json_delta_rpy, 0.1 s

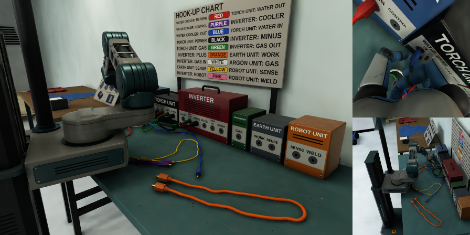R 456 464 57, 66 12 -74, 18 -98 0, 26, tips 0 -23 158, -13 0 128, 0 22 158, 23 0 97. Base. Camera -9 -726 391, 45 85 -28, 88 -47 -2

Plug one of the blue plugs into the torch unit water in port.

{"arm": {"position": {"x": -1.2, "y": 0.1, "z": 0.4}, "rotation": {"roll": 0.1, "pitch": -0.1, "yaw": 0.3}}}
